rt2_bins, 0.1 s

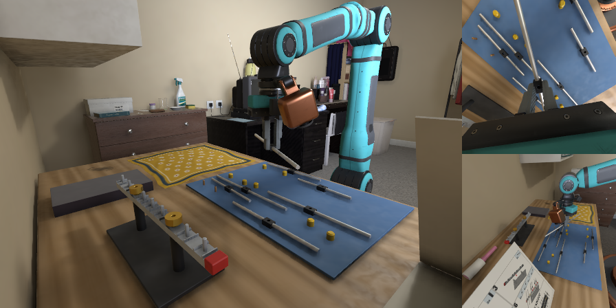R 583 -89 157, 0 0 -100, -74 68 0, 15. Base. Camera 1112 200 303, -75 -60 -27, -62 79 -3

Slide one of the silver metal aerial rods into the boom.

0 139 130 129 128 128 114 255 128 128 128
